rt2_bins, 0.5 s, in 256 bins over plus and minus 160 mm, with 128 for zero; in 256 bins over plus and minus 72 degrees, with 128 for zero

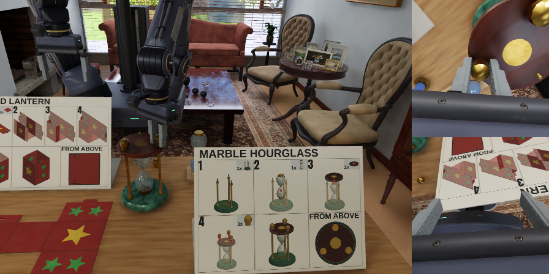R 349 -93 348, 0 0 -100, 0 -100 0, 110. L 485 200 213, 0 0 -100, -57 -82 0, 24. Base. Camera 1221 333 615, -89 0 -46, -2 100 3

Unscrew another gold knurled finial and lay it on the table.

0 128 128 128 128 128 128 0 128 127 127 128 128 195 255 128 128 128
